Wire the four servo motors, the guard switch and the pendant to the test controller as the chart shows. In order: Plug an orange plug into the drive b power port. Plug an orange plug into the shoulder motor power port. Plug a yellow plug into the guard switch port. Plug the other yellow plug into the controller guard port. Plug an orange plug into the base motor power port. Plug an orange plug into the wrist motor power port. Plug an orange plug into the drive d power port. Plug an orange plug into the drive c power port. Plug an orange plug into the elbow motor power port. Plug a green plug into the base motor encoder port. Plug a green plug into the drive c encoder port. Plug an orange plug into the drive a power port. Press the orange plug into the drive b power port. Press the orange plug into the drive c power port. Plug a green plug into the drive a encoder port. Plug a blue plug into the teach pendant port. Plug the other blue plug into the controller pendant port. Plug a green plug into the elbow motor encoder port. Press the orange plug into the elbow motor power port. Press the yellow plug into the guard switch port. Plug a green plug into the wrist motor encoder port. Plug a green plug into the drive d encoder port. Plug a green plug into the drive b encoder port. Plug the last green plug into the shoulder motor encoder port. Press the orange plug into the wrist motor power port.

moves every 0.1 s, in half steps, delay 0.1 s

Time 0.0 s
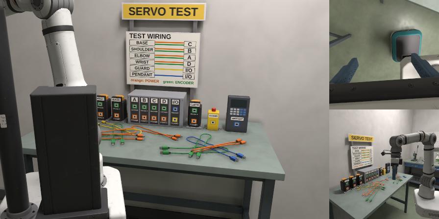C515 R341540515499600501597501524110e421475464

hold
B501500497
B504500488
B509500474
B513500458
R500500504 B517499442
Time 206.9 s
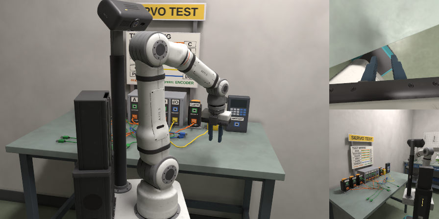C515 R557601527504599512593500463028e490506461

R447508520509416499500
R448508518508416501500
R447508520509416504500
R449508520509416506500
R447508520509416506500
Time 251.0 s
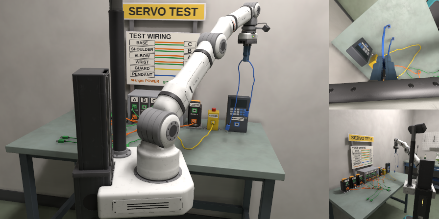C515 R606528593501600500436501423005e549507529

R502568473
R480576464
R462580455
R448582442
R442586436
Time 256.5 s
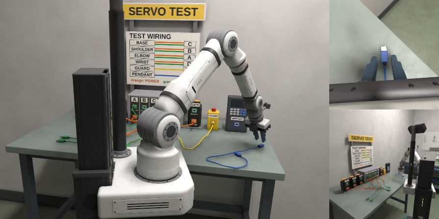C515 R627620579535589529565500424028e555503519

R505516504500512500500
R509532506500524500500
R508538507500522500500
R507530503500514500500
R503522499
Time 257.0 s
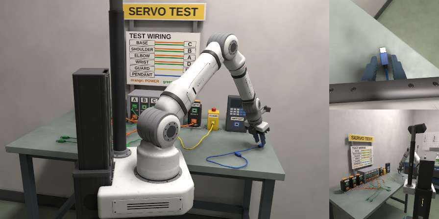C515 R628626580538589524554500416028e557508522

R500516500
R499508502
R500502500
hold
hold
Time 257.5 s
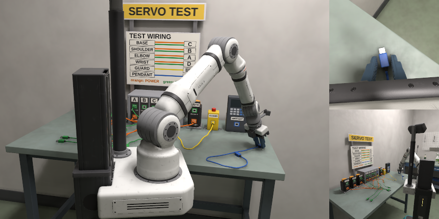C515 R629629580538589524553500415028e558510523

R500498500500502500472
hold
hold
R500500500
hold
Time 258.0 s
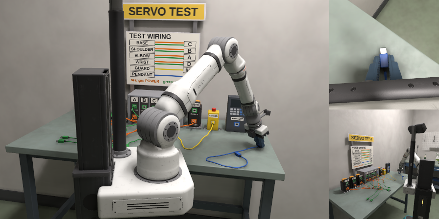C515 R629629580538589523552500415016e558510523

hold
R500494500
R500480500
R498460499
R498444499
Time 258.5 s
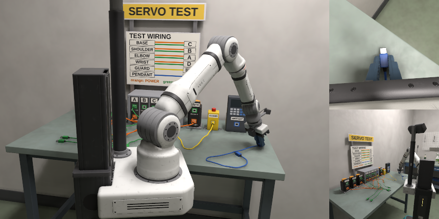C515 R629626580538589523552500415016e557509523

R498440499
R500442500
R500450500
R500460500
R500474500
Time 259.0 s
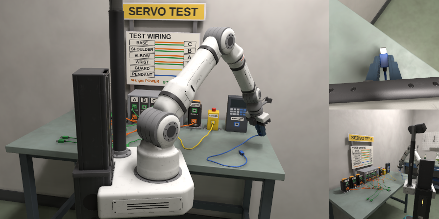C515 R628611580538589523552500415016e552500518

hold
hold
hold
hold
hold
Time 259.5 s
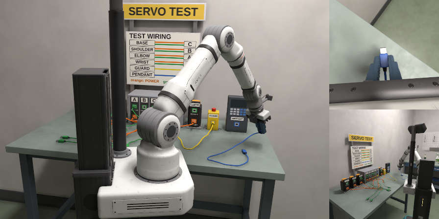C515 R628610580538589523552500415016e552499518

hold
hold
hold
hold
hold
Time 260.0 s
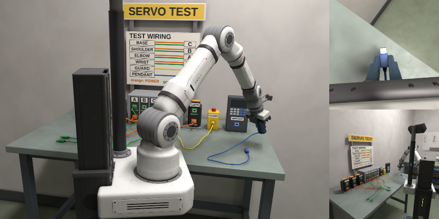C515 R628610580538589523552500415016e552499518

hold
hold
hold
hold
hold
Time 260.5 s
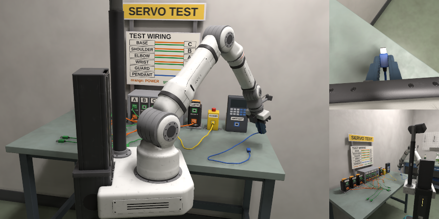C515 R628610580538589523552500415016e552499518

hold
hold
hold
hold
hold
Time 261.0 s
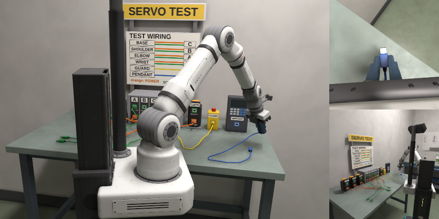C515 R628610580538589523552500415016e552499518

hold
R494482510500496500500
R484466524500490500500
R467458549499476502500
R454468572499460502500
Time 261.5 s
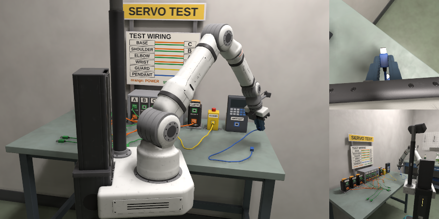C515 R625605585536590526559500419016e549498518

R445486588499444502500
R440506595499434502500
R444526596499430504500
R451544595499430502500
R466554583499442502500
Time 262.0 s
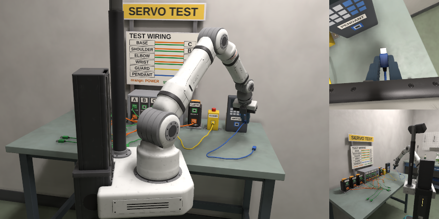C515 R610607610516591539593500463016e549504526

R478556571499456502500
R492548553500474500500
R498536538
R501518520500498500500
R500506506
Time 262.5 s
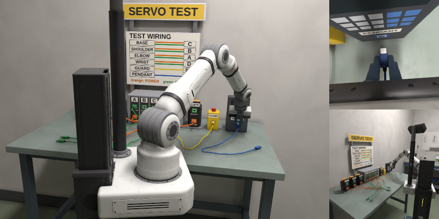C515 R607618623507591541599500484016e552516534

hold
hold
hold
hold
hold
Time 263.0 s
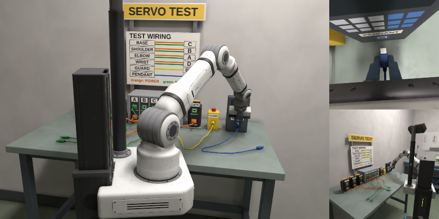C515 R607618623507591541599500484016e552517535

hold
hold
R503498510
R503498519
R504500521
R504500517
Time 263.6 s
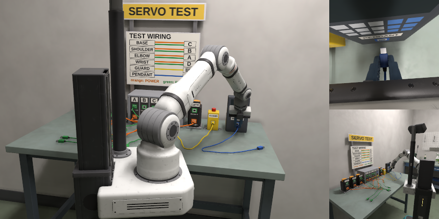C515 R607618625507591541599500484016e553519537

R503498514
R501498513
R500498515
R502500516
R504500521
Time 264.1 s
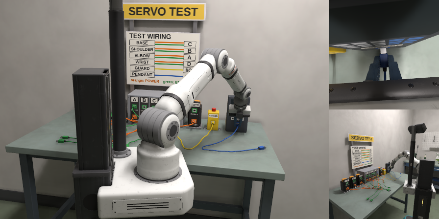C515 R608618628507591541599500484016e553522538

R506500524503500499500
R504500521
R504500517
R502500505
R500500500
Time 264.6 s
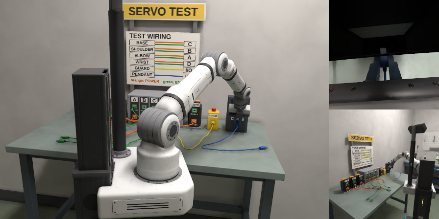C515 R608618631506591540599500484016e553524540

hold
hold
R501498498500500500515
R501498498500500500512
hold
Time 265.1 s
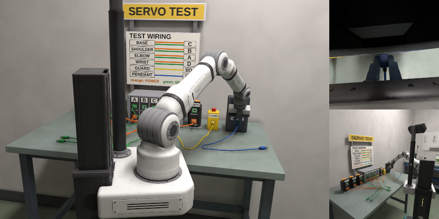C515 R608618631507591542599500484016e553523539

hold
R499498497
R498482488
R500462472500502500500
R506452438500514500500
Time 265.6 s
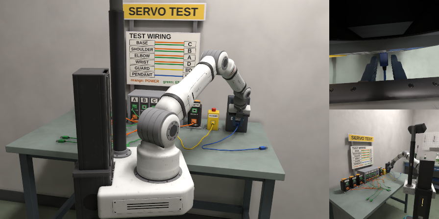C515 R608615629507591542599500484028e552519537

R512458406500530500500
R519474383500550500500
R525490374501564498500
R527504379501570498500
R526508388503568499500
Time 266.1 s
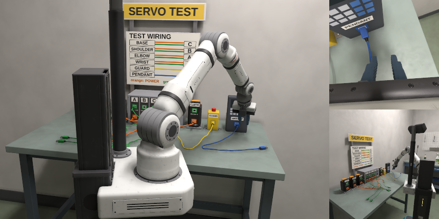C515 R614608603523590537585500448028e548501523

R525514396503564499500
R524518402500558500500
R525528411498548499500
R528536425499538497500
R524544451501526498500
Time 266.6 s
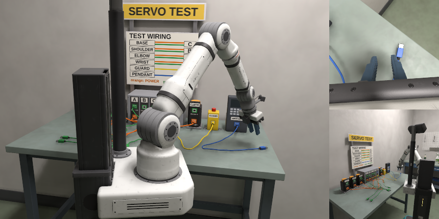C515 R620612578538590524553500415028e548497517

R518540477500514500500
R509526493
hold
hold
hold
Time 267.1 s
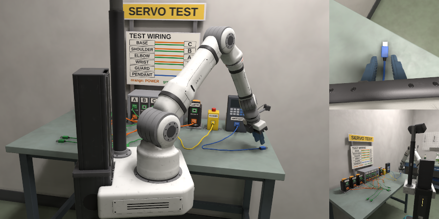C515 R624620571541589519542500409028e552500518

R513516505500510500500
R525534508500518500500
R525540508500518500500
R517532507500512500500
R506520502
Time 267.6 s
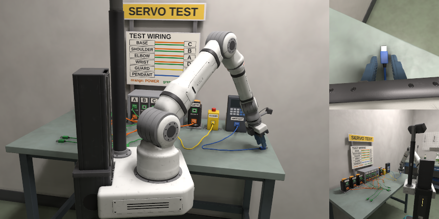C515 R628626573542589515533500405028e556507522

R502516501
hold
hold
hold
R498500499
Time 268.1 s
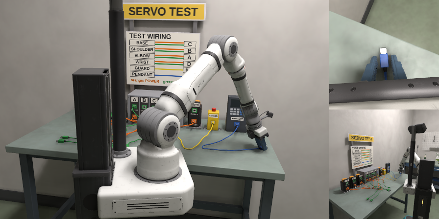C515 R629629573542589514531500405028e557508523

hold
hold
R500500500500500500472
hold
hold
hold
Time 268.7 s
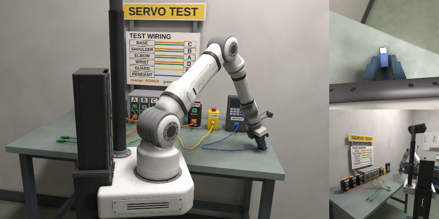C515 R629629573542589514531500405022e557508523

hold
hold
R500496500
R500484500
R500470500
R500454500
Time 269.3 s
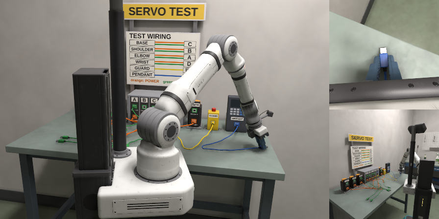C515 R629627573542590514531500405016e557508522

R500442500
R498440499
R498444499
R500456500
R500468500
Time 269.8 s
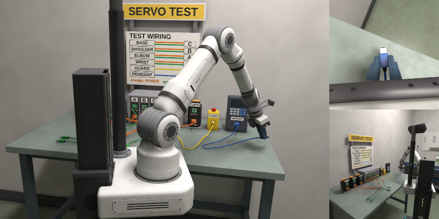C515 R629612573542589514531500405016e551499517

R500482500
hold
hold
hold
R490482504
R476462512500498500500
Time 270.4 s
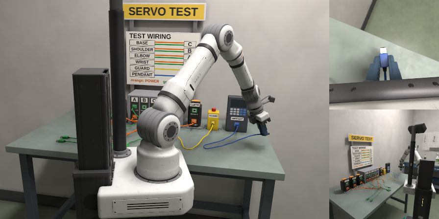C515 R629610573542590514531500405016e551498517

R454442523500492500500
R435438532500486500500
R421436541500480500500
R410440546499476502500
R405446548499474502500
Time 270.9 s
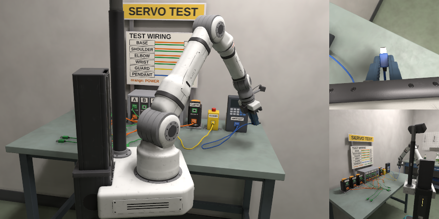C515 R616597579541589518540500408016e540490514

R403452549499472502500
R402460551499470502500
R400466550499468502500
R399472552499468502500
R397478553499466502500
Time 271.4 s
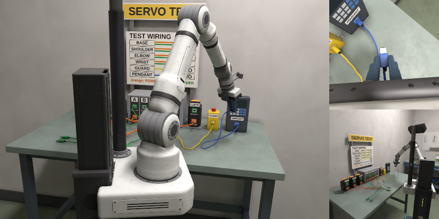C515 R588584594534590528564500423016e524482511

R394484554499466502500
R394490554499464502500
R395496557499466502500
R395502557499466502500
R394510559499466502500
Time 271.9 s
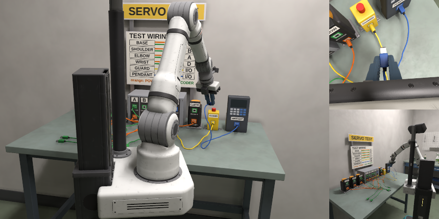C515 R561582609524590536584499446016e515481514

R396516560499468502500
R398524560499470502500
R401532559499472502500
R405540559499474502500
R411548559499476502500
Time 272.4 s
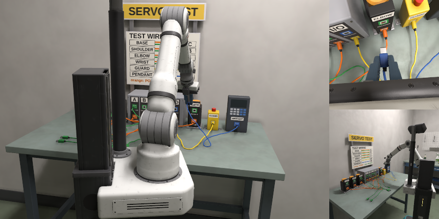C515 R536586623514591539595499468016e510485521

R430554556500480500500
R449554551500486500500
R471546540500492500500
R485534531502496501500
R495518517502498501500
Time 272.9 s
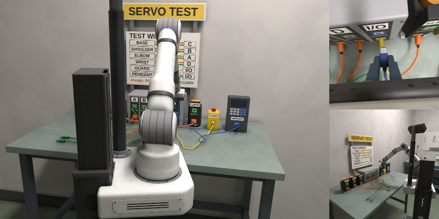C515 R519600637507591540599499483016e506496536

R500506506
hold
hold
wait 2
R503498510
R506498517
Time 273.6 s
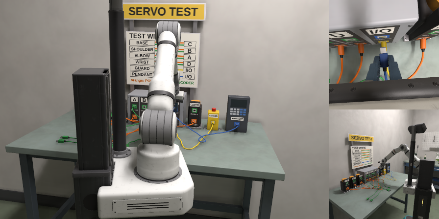C515 R519602638507591541599500484016e506496537

R505500519
R504500517
R501498513
R501498513
R503500514
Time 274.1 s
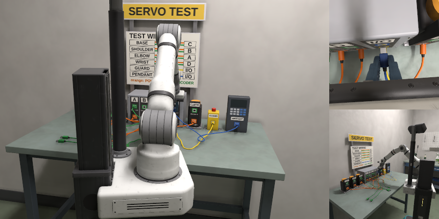C515 R520602643507591540599500484016e506499540

R504500517
R504500521
R506500524
R505500519
hold
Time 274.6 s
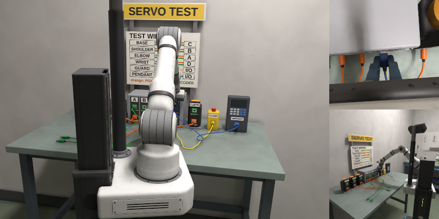C515 R520602646506592539599500484016e507502543

R502498505
R501498498
hold
hold
R501498498500500500515
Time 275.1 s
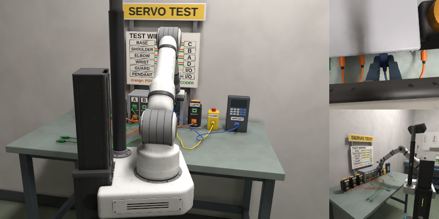C515 R520602647507591541599500484016e507502542

R501498498500500500512
hold
hold
R499498497
R494482487
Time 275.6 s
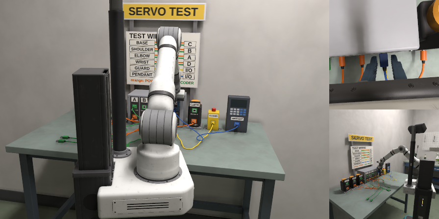C515 R520602647507591541599500484028e507501542

R486466475500498500500
R471458458500482500500
R459464447500462500500
R454476443500446500500
R453486446500438500500
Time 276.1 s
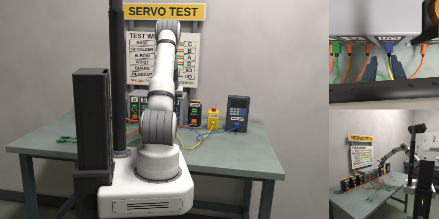C515 R515594639502591541600500497028e505493534

R453492451500432500500
R452496453500428500500
R454498453499424502500
R454500453499422502500
R455500456501420503500
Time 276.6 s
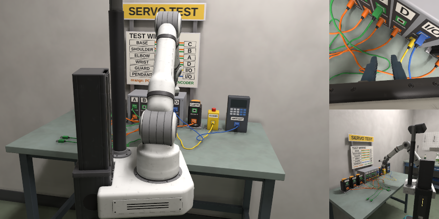C515 R500592624475591533580500560028e506488527

R455498456502420501500
R456500459502420501500
R458502459499420502500
R460504460499420502500
R461504458499420502500
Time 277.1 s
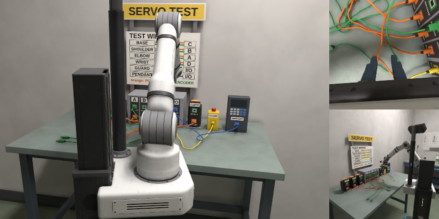C515 R488592613459590513529499596028e505489528

R459504458500420500500
R456506459500420500500
R454506458499420502500
R455506456497420501500
R456508454497422501500
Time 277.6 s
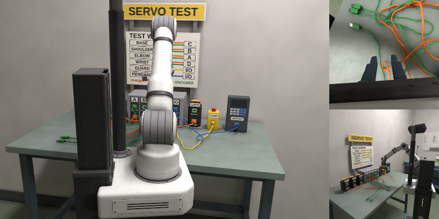C515 R476594599462590480452499588028e499493534

R454510453499422502500
R451512450499422502500
R450516448500424500500
R452522448498432499500
R457528451498444499500
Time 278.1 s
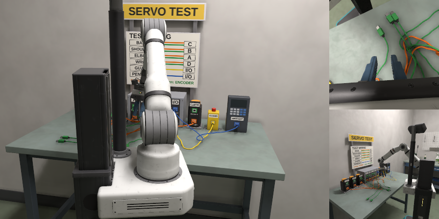C515 R465597585483590459407500537028e487494534

R470532462500464500500
R481532473500482500500
R493522486
hold
hold
